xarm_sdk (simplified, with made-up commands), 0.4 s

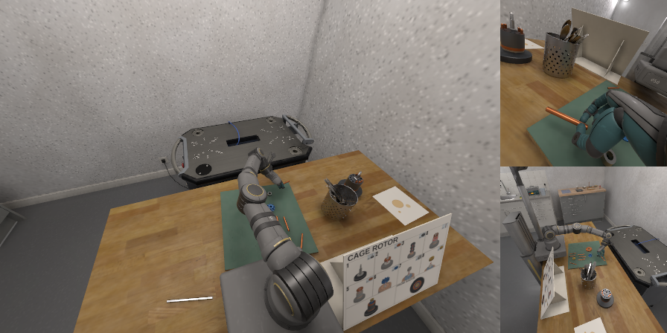R 502 -188 53, 2 -43 -90, -99 -14 5, 0, tips 14 31 90, 16 46 91, 5 37 53. Base. Camera 18 134 759, 67 -21 -71, -30 -95 0
arm.set_servo_cartesian([502.2, -188.2, 53.3, 176.7, -25.6, -80.2])
arm.set_gripper_position(0)
arm.move_thumb(14.3, 30.8, 89.9)
arm.move_index(15.8, 45.8, 91.5)
arm.move_middle(5.3, 37.5, 52.7)
base.move(0.0, 0.0, 0.0)

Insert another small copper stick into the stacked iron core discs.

arm.set_servo_cartesian([502.2, -187.4, 104.9, 176.7, -25.6, -80.3])
arm.move_thumb(14.9, 35.4, 87.7)
arm.move_index(16.6, 41.4, 89.1)
